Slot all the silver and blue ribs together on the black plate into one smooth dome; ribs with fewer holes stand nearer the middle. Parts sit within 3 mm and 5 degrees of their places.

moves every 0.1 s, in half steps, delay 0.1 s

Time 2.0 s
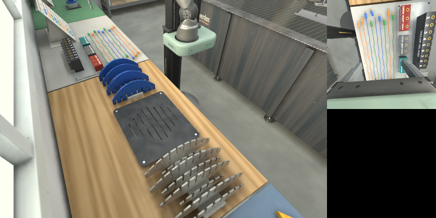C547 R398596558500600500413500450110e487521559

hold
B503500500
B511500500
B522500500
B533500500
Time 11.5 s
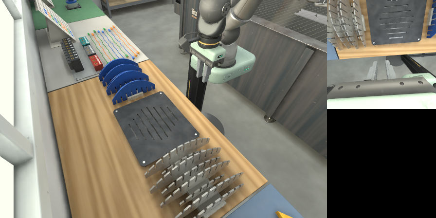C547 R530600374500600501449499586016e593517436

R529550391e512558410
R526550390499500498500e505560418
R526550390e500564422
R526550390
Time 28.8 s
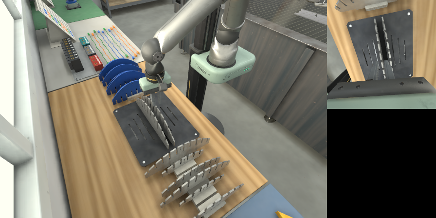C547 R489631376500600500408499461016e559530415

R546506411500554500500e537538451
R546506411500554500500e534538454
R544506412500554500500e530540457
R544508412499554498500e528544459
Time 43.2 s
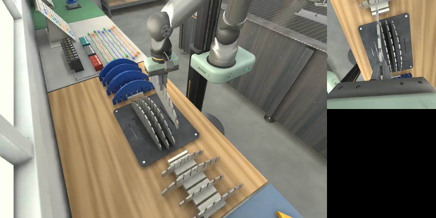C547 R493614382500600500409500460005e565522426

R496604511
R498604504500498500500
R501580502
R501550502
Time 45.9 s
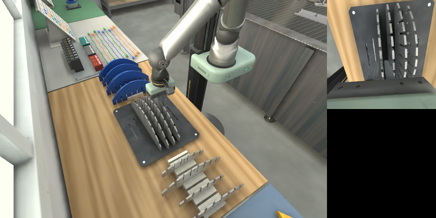C547 R492642386500600500413500450016e557530417

R533444449500526500500
R555472419500542500500
R567494398500550500500e552526457
R568504397502554499500e553536448
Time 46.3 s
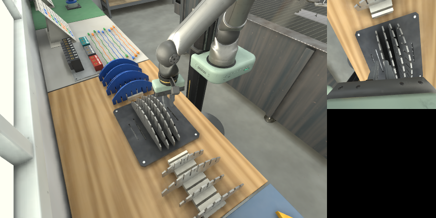C547 R501632372500600500404500472016e566527417

R570508396502554499500e551542448
R571508395500554500500e549544452
R571508395497554500500e544548453
R568510394499554498500
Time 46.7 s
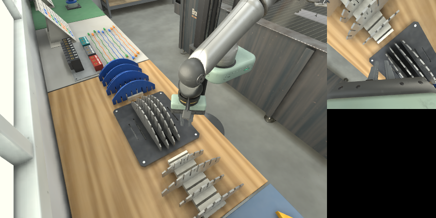C547 R517633349500600500401500514016e577537406

R568510394500554500500
R570510396500556500500
R570510396499554498500
R567512396499554498500
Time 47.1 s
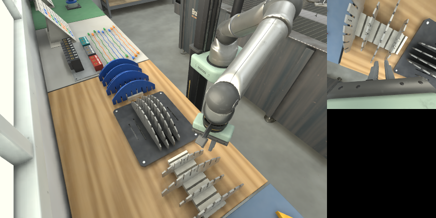C547 R533635326500600501416500554016e585550396

R567512398498554501500e505578459
R563510404498550501500e494582461
R549508424499538498500e480568472
R529506450499526498500e476548481
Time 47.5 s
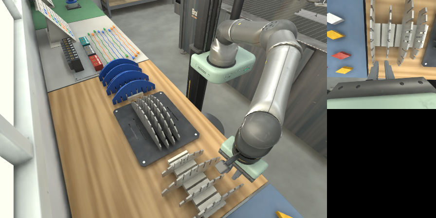C547 R548638304499600501442499581016e586567387

R514502476499514498500
R504500492
hold
hold
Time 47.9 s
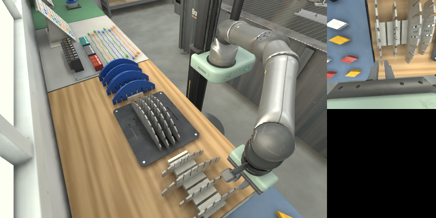C547 R551638299500600501450500586016e583574384

R485504491495500507500
R470508483491500515500
R453514474488500523500
R441520466483500530500
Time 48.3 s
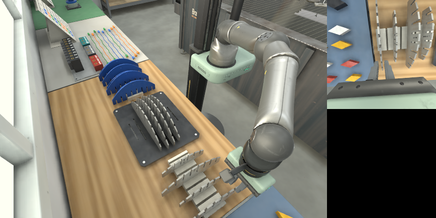C547 R547639297493600496449500586016e583575384

R440530464481500531500
R443540469483500530500
R464544478490500519500
R485538491495500507500
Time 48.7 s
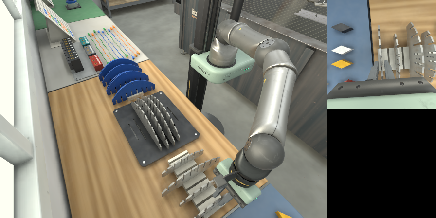C547 R534647289472595484450500586016e585580382

R496522498
R500510500498500501484
hold
hold
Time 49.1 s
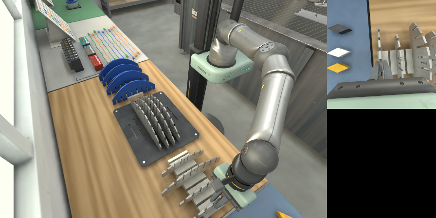C547 R534651289470594482450500586005e586583382

hold
R500498500
R500486500
R500468500
R500442500
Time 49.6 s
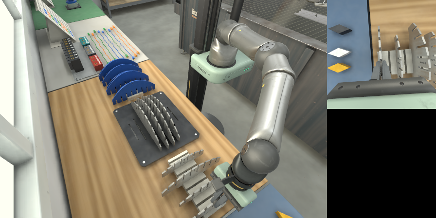C547 R534649289470594482450500586005e586582382

R498418501e495470507
R495398507500496500500e495460509
R489394515500490500500
R466416538500478500500
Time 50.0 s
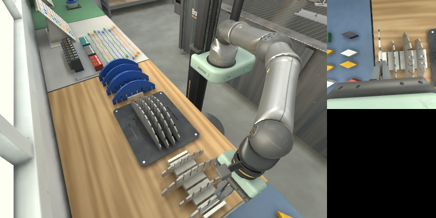C547 R533630290471594482447500585005e585575383

R446450563500466500500
R434474580500456500500
R430486588500452500500
R427490591501450502500e464422548
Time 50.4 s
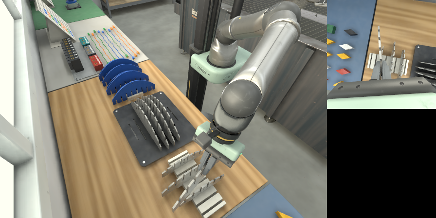C547 R520620304477594474426501567005e586556392

R424492591501450502500e450434546
R426492589503450500500
R427490591502450499500
R427490591500450500500
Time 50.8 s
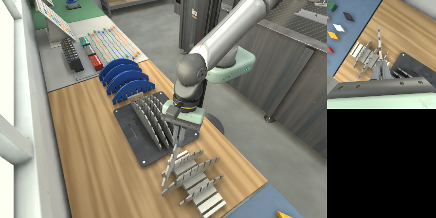C547 R503619324489594468406500534005e575540403

R426490592500450500500
R426490592500448500500
R427492594500448500500e431488536
R427492594500450500500e433498529
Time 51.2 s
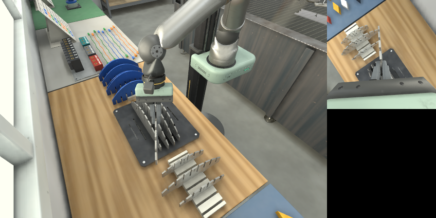C547 R487617345502594466400500494005e557533413

R427492591501450502500e432504528
R432504587500454500500e434512523
R440524575498460501500
R458560550498472501500
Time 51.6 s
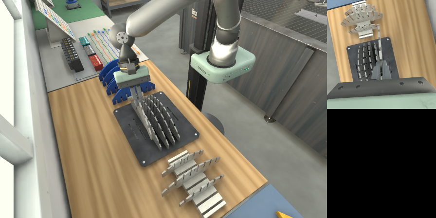C547 R471617365514594469409500459005e542533419

R480590527500486500500
R495606509
R498602501
R498576501
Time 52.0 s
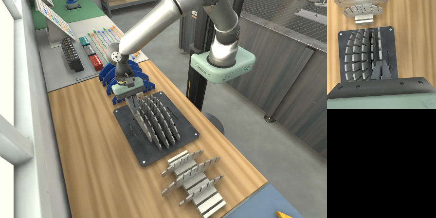C547 R467638370518594470414500450005e532541418

R500548500
R501520502
hold
R500498500
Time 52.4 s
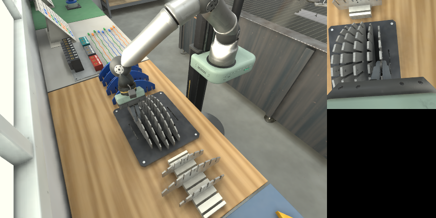C547 R467647370517594470413500450005e529545415

hold
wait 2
R500504500
R498512501500498500500e501510492
R498516501e498512491
